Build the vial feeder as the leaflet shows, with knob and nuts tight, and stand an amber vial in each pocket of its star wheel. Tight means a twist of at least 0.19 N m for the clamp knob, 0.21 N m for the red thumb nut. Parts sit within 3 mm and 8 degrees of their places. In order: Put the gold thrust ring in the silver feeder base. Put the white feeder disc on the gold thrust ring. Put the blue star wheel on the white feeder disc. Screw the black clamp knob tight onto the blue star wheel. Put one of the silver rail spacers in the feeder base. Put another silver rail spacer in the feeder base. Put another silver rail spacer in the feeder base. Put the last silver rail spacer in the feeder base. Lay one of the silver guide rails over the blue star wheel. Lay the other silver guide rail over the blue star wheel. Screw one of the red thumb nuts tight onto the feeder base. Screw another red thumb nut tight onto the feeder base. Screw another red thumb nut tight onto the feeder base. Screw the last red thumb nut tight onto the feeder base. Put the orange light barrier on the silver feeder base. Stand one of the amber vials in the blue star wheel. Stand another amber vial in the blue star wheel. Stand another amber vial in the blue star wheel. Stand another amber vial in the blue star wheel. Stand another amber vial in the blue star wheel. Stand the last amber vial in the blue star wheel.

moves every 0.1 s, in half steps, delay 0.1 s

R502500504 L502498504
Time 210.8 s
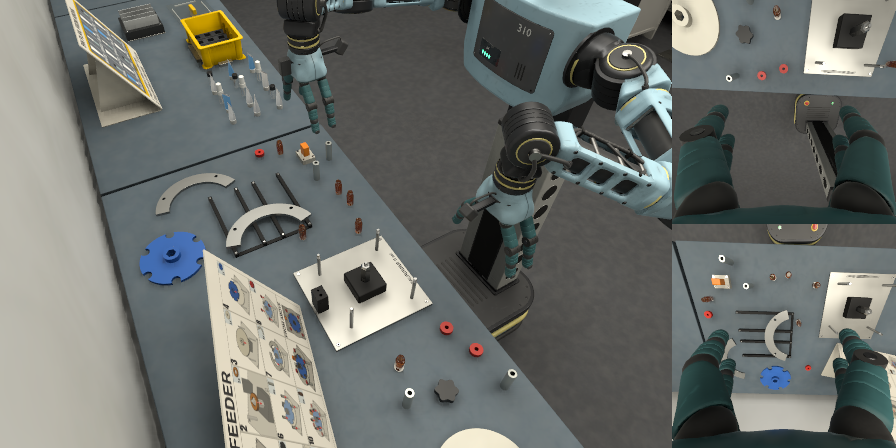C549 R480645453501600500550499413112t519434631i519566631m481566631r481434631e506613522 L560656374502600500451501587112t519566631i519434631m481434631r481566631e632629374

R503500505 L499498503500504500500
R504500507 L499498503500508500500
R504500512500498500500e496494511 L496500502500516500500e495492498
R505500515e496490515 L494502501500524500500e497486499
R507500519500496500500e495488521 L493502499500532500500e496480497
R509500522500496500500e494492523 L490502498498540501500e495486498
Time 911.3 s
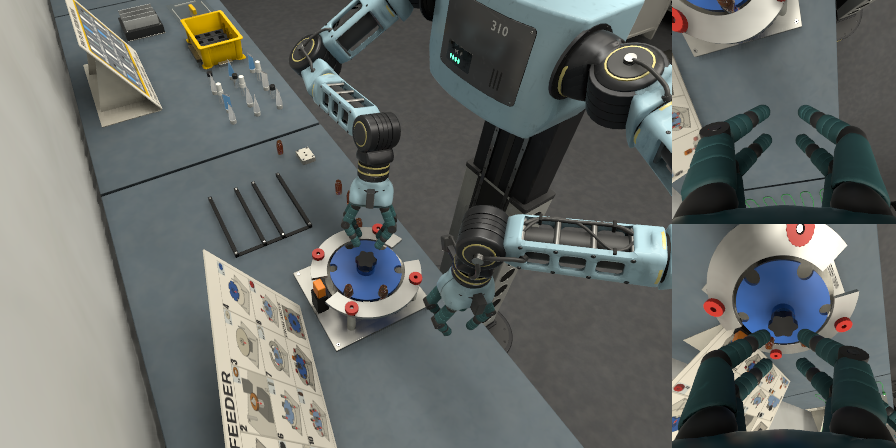C549 R511684398495594467599500486027t518478631i519522631m481522631r481479631e485638489 L546682352500600499598501522028t519522631i519478632m481478631r481522631e616606330

hold
hold
hold
hold
hold
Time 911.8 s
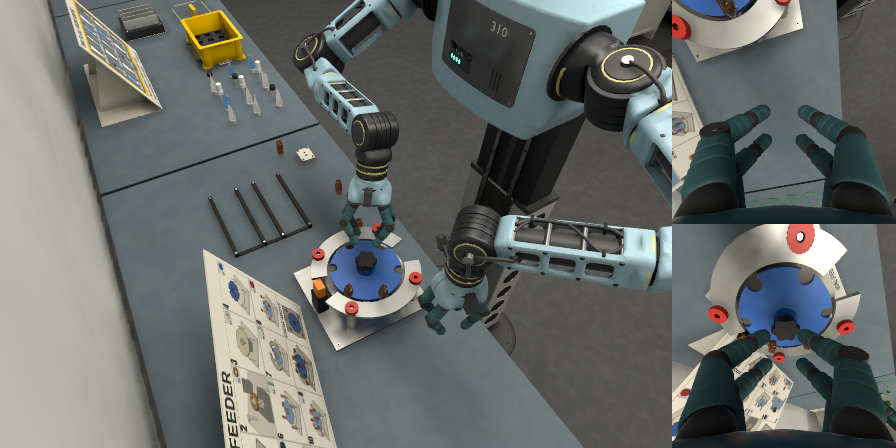C549 R510685399496594467599499484027t518478631i519522631m481522631r481479631e487638491 L544682352500600499598500520028t519522631i519478632m481478631r481522631e615606330

hold
hold
hold
hold
hold
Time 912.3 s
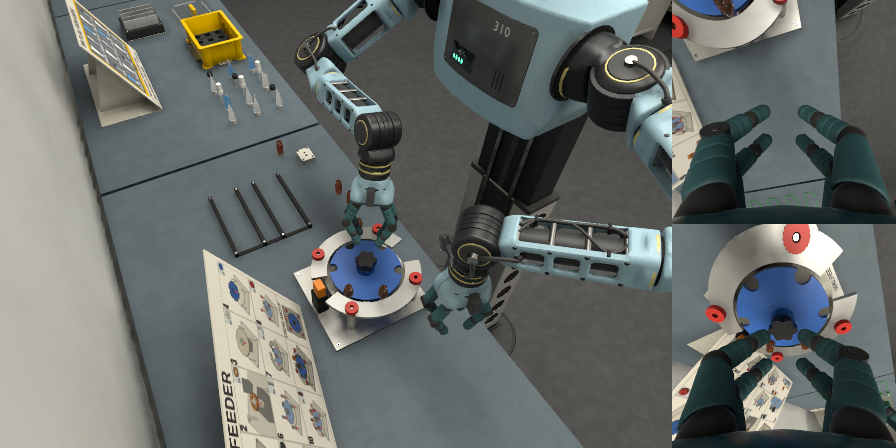C549 R511684399495594467599499484027t518478631i519522631m481522631r481479631e487638491 L545682352500600499598500520028t519522631i519478632m481478631r481522631e616606330

hold
hold
R500500513500498500500t500497500i500502500m500502500r500497500
R499502525500496500500
R498506546500494500500t500498500m500502500
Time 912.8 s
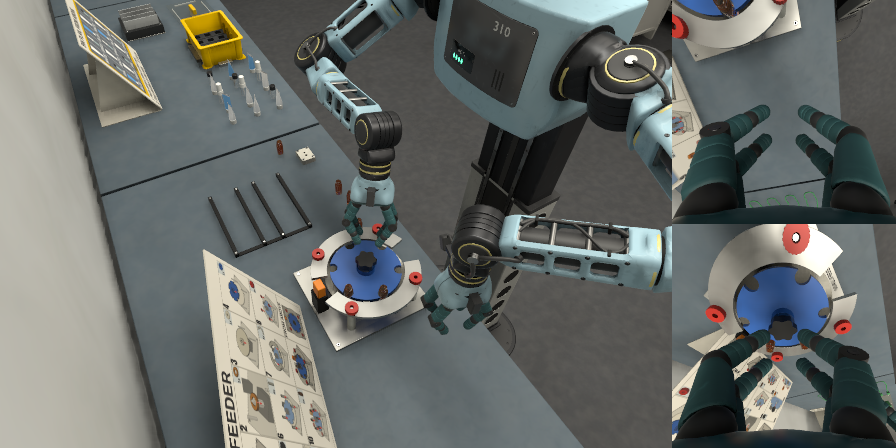C549 R511684399495594467599500484028t518478631i519522631m481522631r481478631e487638491 L545682352500600499598500520028t519522631i519478632m481478631r481522631e616606330

R498508562500490500500
R497510578500488500500
R494510590500486500500
R493512598500484500500
R491512598500484500500
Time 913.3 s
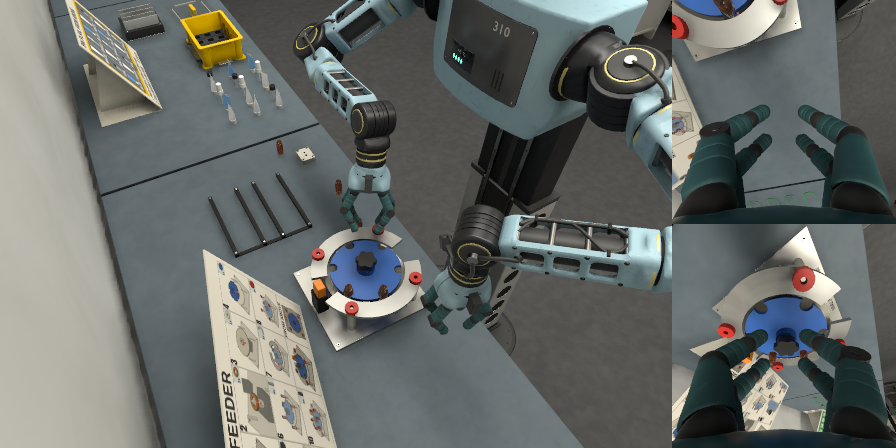C549 R510686410497594467600500491032t518476631i519524631m481524631r481476631e486637503 L545682352500600499598500520028t519522631i519478632m481478631r481522631e616606330

R491520594500484500500
R491532585502486499500
R491552572502488499500
R491568558502490499500e514488554
R493576539e514498531
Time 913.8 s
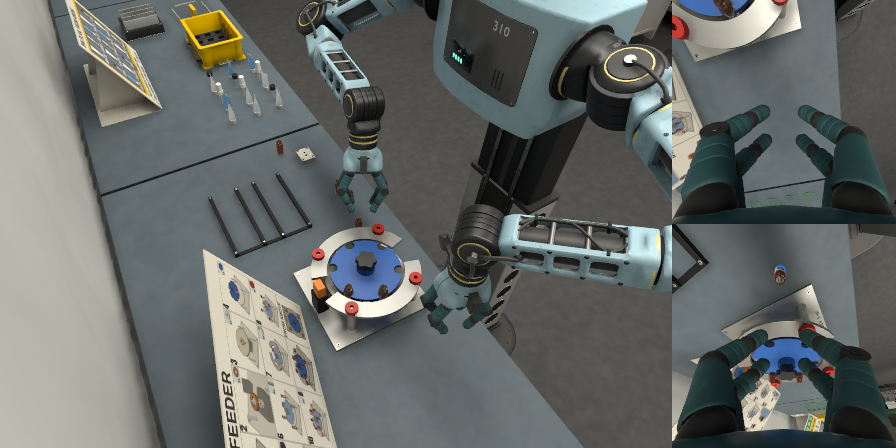C549 R509691428501594466600500501032t518476631i519524631m481524631r481476631e488632522 L545682352500600499598500520028t519522631i519478632m481478631r481522631e616606330

R497578526500496500500
R500570513
R503560505
R502544504
R501530502
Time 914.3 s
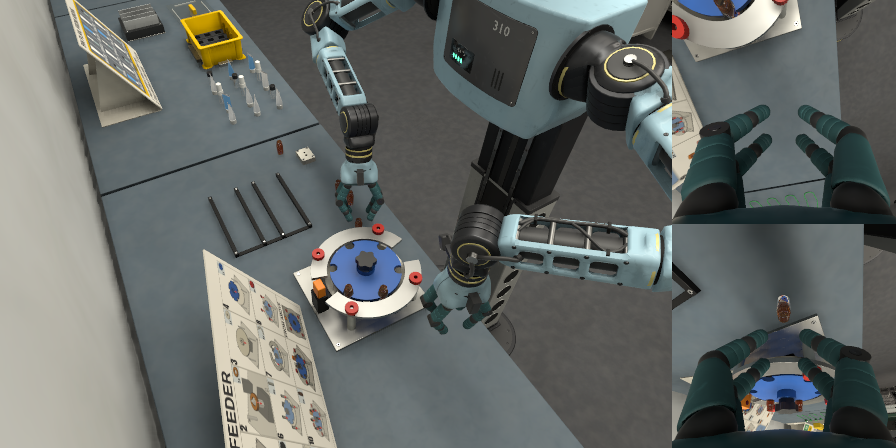C549 R508704433502594467600499504032t518476631i519524631m481524631r481476631e490634525 L545682352500600499598500520028t519522631i519478632m481478631r481522631e616606330

R501516502
hold
hold
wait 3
R501506502t500502499i500496499m500496499r500504499
R499512503t500505499i500491498m500491498r500509498
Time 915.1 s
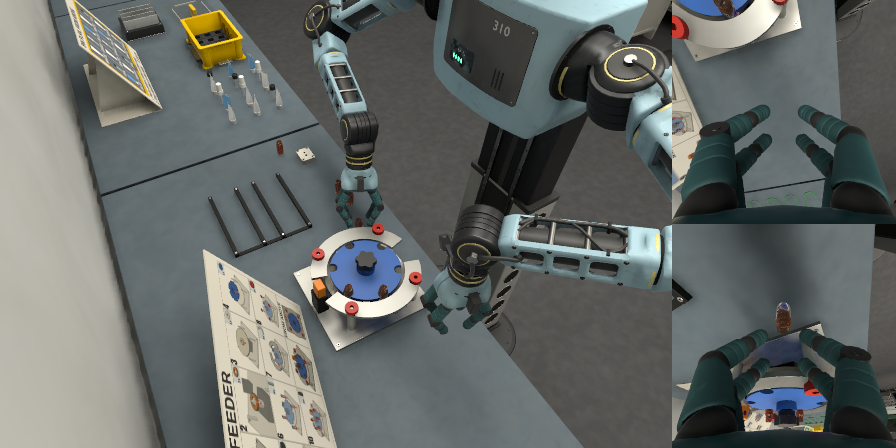C549 R508709433502594467600499504032t518476631i519524631m481524631r481476631e491635525 L545682352500600499598500520028t519522631i519478632m481478631r481522631e616606330

R498516501t500501499i500497499m500497499r500503499
R500516500t500504499i500494498m500494498r500506498
R500514500t500500501i500500501m500500501r500500501
R503510501t500503500i500495499m500495499r500505499
R501508502t500498501i500503501m500503501r500497501
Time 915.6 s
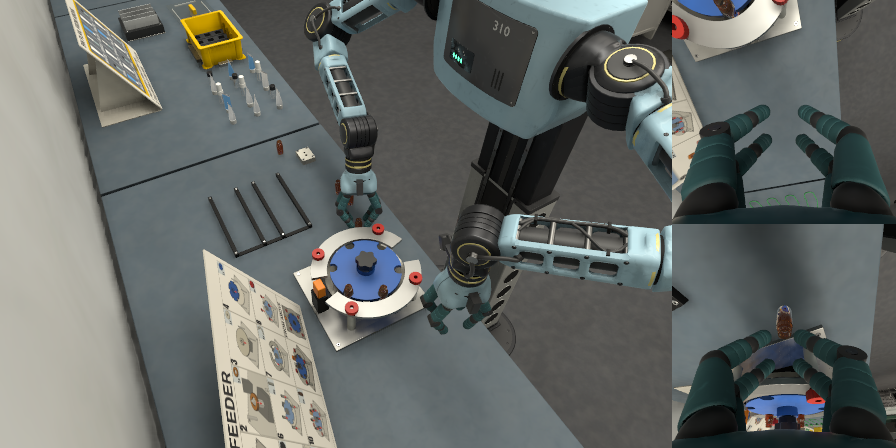C549 R508712433502594467600499504021t518480630i519517630m481517630r481482630e492636524 L545682352500600499598500520028t519522631i519478632m481478631r481522631e616606330

Rt500499501i500504501m500504501
Rr500496501
hold
hold
R501500502t500506499i500495500m500496500r500504500
R501502502i500495500
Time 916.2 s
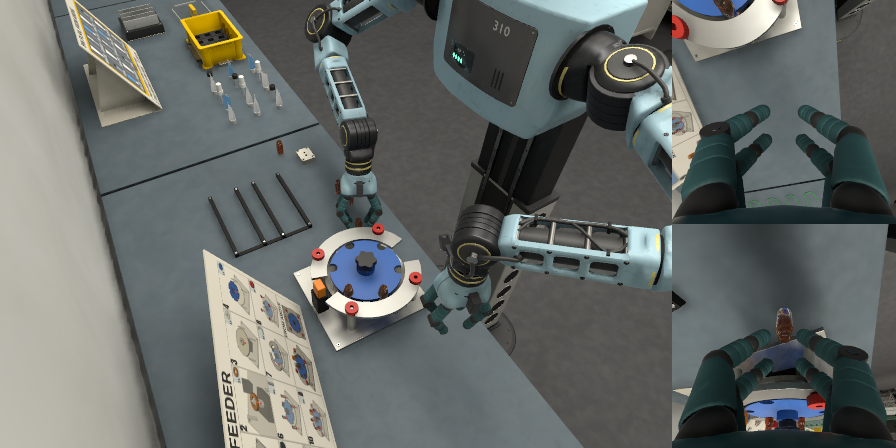C549 R508713433502594467600499504026t518479631i519521631m481521631r481480631e492636524 L545682352500600499598500520028t519522631i519478632m481478631r481522631e616606330

Rt500506500m500495500
Rt500504500i500495500m500495500r500504500
Rt500504500i500495500m500495500r500504500
Rt500505500i500495500m500495500
Rt500501500i500499500m500495500r500504500
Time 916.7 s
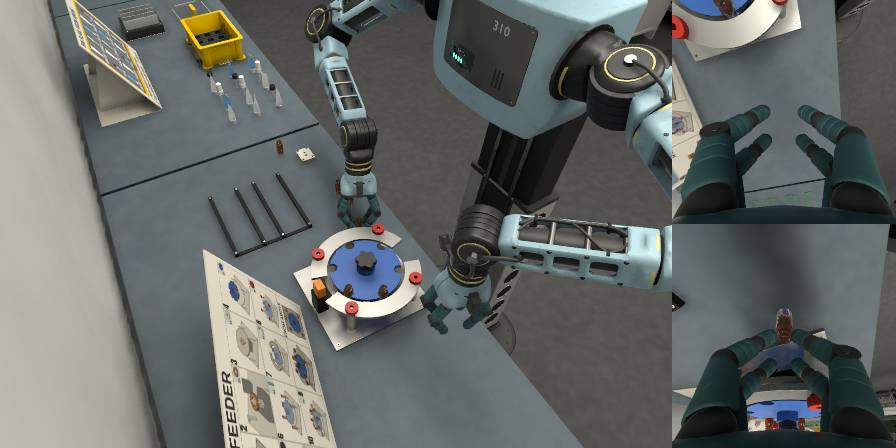C549 R508713433502594467600499504012t518486631i519514631m481515631r481485631e492637524 L545682352500600499598500520028t519522631i519478632m481478631r481522631e616606330

Rt500499500m500495500r500504501
Ri500500499m500495500
Rm500495500r500504500
Rm500495500r500505500
Rr500506500
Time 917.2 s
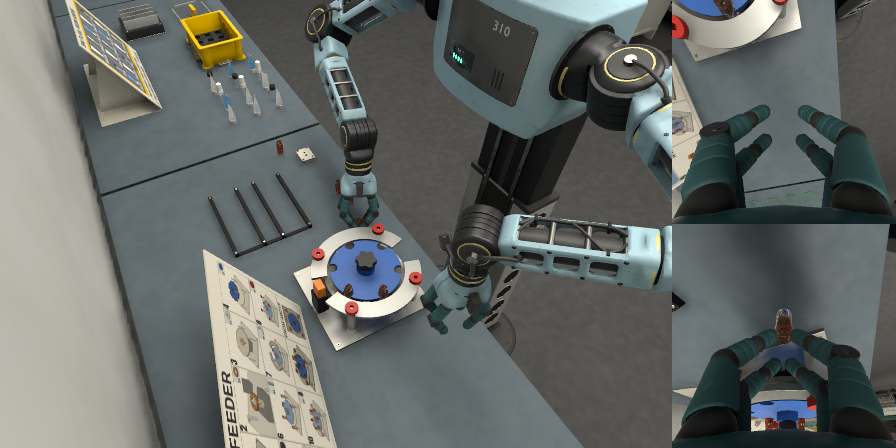C549 R508713433502594467600499504012t518486631i519514631m481508631r481490631e492637524 L545682352500600499598500520028t519522631i519478632m481478631r481522631e616606330

Rt500502499i500498499m500498499r500502499
Rt500506498i500492497m500493496r500507496
Rt500507498i500491497m500492496r500508496
hold
hold
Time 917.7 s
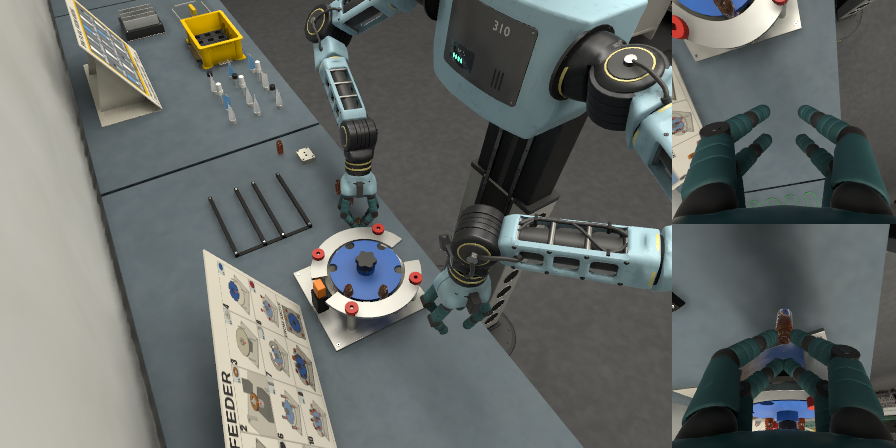C549 R508713433502594467600499504009t518487631i519513630m481505631r481493631e492637524 L545682352500600499598500520028t519522631i519478632m481478631r481522631e616606330

hold
R503498501
R503490501
R503480501
R501464502
R501450502501500502500
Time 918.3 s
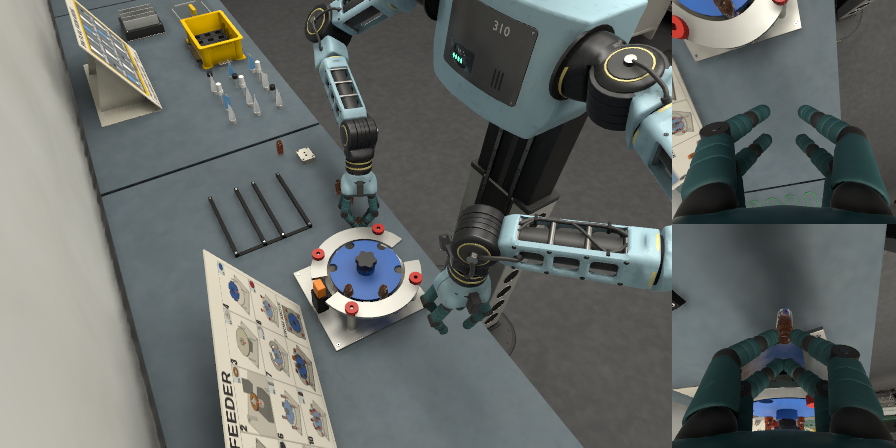C549 R508712433502594467600499504009t518488631i519513630m481505630r481493631e492636524 L545682352500600499598500520028t519522631i519478632m481478631r481522631e616606330

R500436500501496502500e483476502
R501426497501492502500e480470501
R503424496500486500500e478468500
R504428496500484500500
R511438490500480500500
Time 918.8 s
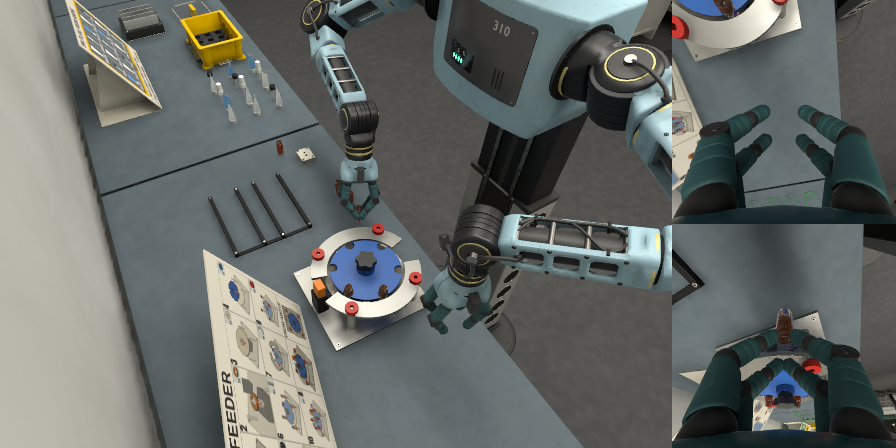C549 R508700432502594467600500507009t518488631i519513630m481505630r481493631e489632525 L545682352500600499598500520028t519522631i519478632m481478631r481522631e616606330

R513444482500478500500
R517450476500474500500
R520454472500474500500
R522464469500472500500
R525476465500474500500
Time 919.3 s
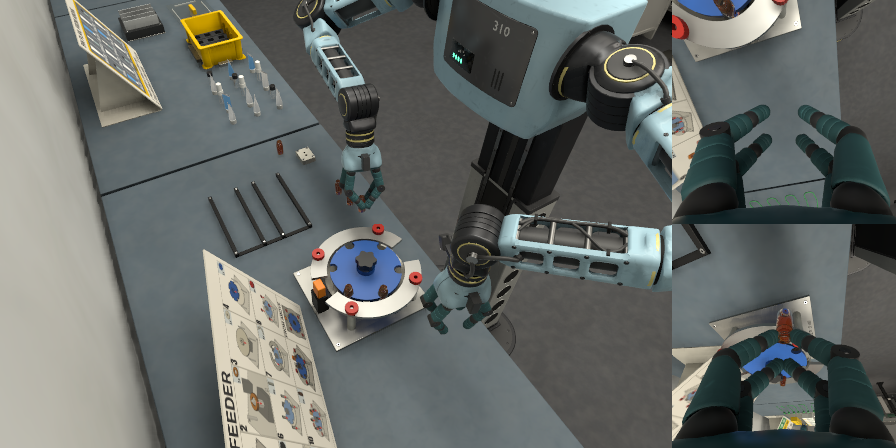C549 R510689429507594468598501522009t518488631i519513630m481505630r481493631e486629522 L545682352500600499598500520028t519522631i519478632m481478631r481522631e616606330

R523488461500474500500
R524494459500474500500
R526498458500474500500
R525500456500474500500
R526500458500474500500
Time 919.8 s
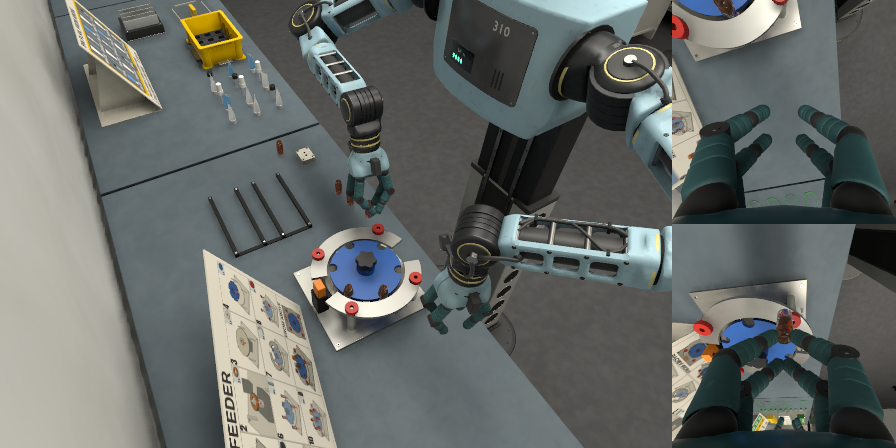C549 R515686421512595470592500539009t518488631i519513630m481505630r481493631e483631512 L545682352500600499598500520028t519522631i519478632m481478631r481522631e616606330

R526502458500472500500
R525500461500472500500
R524500459499474498500e496498444
R526498458497474499500
R528498457497474499500
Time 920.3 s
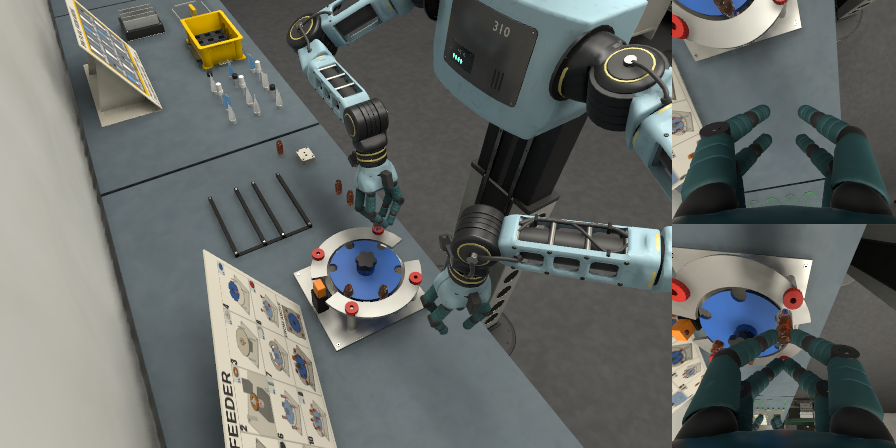C549 R520687412518595473583500556009t518488631i519513630m481505630r481493631e483632501 L545682352500600499598500520028t519522631i519478632m481478631r481522631e616606330

R532500452498474501500
R536502446500474500500
R536502442500474500500
R534502438498474501500
R531508442497476499500
